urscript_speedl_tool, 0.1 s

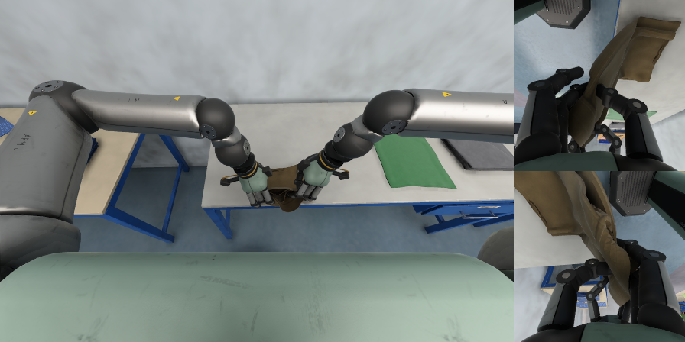R 127 497 249, -33 94 0, 0 0 -100, 0, tips 0 12 123, 23 25 147, 0 17 148, -23 25 146. L 27 514 239, 34 94 0, 0 0 100, 0, tips 0 1 139, 23 -31 147, 0 -16 147, -23 -25 147. Base. Head 0 58. Camera 1565, 0 85 53, 100 0 0

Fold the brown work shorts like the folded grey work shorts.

speedl(in_tool([-0.015, 0.005, -0.034, 0.00, 0.00, 0.00]), a=5) # right
rq_move(255) # right
set_thumb([0.000, 0.000, 0.000]) # right
set_index([0.000, 0.000, 0.000]) # right
set_middle([0.000, 0.000, 0.000]) # right
set_ring([0.000, 0.000, 0.000]) # right
speedl(in_tool([-0.013, -0.006, -0.039, 0.00, 0.00, 0.00]), a=5) # left
rq_move(255) # left
set_thumb([0.000, 0.000, 0.000]) # left
set_index([0.000, 0.000, 0.000]) # left
set_middle([0.000, 0.000, 0.000]) # left
set_ring([0.000, 0.000, 0.000]) # left
set_base([0.000, 0.000, 0.00])
set_head([0.00, 0.00])
